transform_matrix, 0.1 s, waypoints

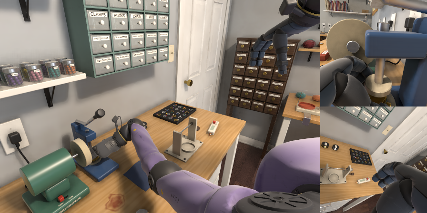R 408 69 1284, 0 0 -100, 100 0 0, 83, tips 17 -11 104, 26 92 107, 7 92 107. L 591 597 907, 29 65 -70, 85 -52 -13, 34, tips 19 -14 105, 26 -63 107, 7 -63 107. Camera -20 408 1377, 90 -12 -41, -14 -99 0
right matrix: 0.000 1.000 -0.002 0.408 1.000 0.000 -0.002 0.069 -0.002 -0.002 -1.000 1.284; gripper: 0.083; thumb: 0.017 -0.011 0.104; index: 0.026 0.092 0.107; middle: 0.007 0.092 0.107
left matrix: 0.446 0.845 0.294 0.591 0.555 -0.519 0.650 0.597 0.702 -0.127 -0.701 0.907; gripper: 0.034; thumb: 0.019 -0.014 0.105; index: 0.026 -0.063 0.107; middle: 0.007 -0.063 0.107

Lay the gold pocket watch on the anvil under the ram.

right matrix: 0.000 1.000 -0.001 0.408 1.000 0.000 0.000 0.069 0.000 -0.001 -1.000 1.284
left matrix: 0.452 0.843 0.293 0.592 0.557 -0.523 0.645 0.600 0.696 -0.128 -0.706 0.906; gripper: 0.019; thumb: 0.018 -0.034 0.102; index: 0.026 -0.048 0.102; middle: 0.007 -0.055 0.105
